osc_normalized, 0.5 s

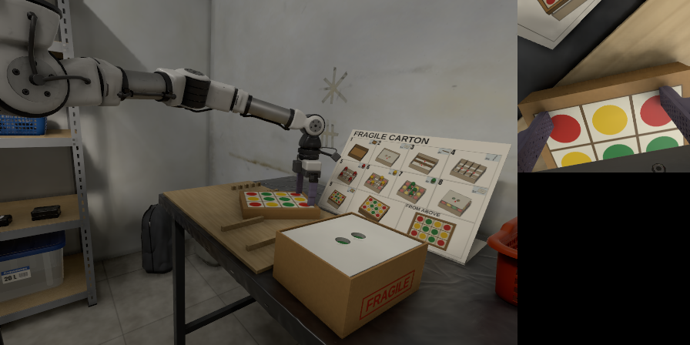R 895 10 53, 0 0 -100, -45 -89 0, 110. Base. Camera 300 -546 302, 58 79 -22, 81 -58 6

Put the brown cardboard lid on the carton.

[-0.030, 0.091, -0.003, -0.003, -0.006, 0.106, -1.00, 0.000, 0.000, 0.000]
